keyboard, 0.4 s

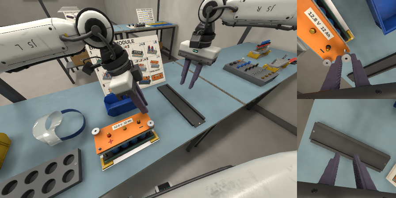R 179 278 376, 0 100 0, -71 0 71, 33. L -17 286 242, 34 94 2, -6 0 100, 24. Base. Camera 425, 0 71 70, 100 0 0

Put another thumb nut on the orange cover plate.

L> w1 x9
